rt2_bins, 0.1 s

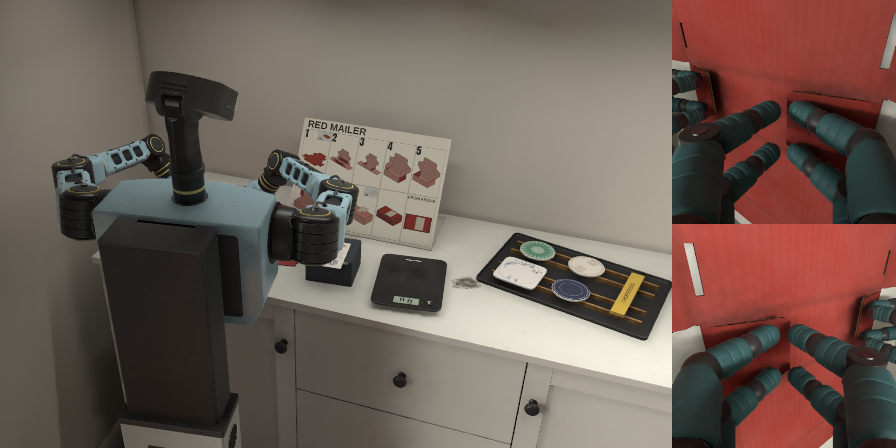R 586 74 32, 1 57 -82, 2 82 57, 5, tips 19 -10 131, 19 11 131, -19 10 131, -19 -10 131. L 592 203 33, -1 -57 -82, 3 82 -57, 5, tips 19 11 131, 19 -10 131, -19 -10 131, -19 10 131. Base. Camera -1089 -471 1056, 85 14 -51, 17 -99 1

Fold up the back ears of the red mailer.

0 125 120 141 125 128 128 243 128 128 128 128 128 128 128 128 128 128 128 128 126 136 141 132 126 128 245 128 127 129 128 128 128 128 128 128 128 128 128 128 128 128
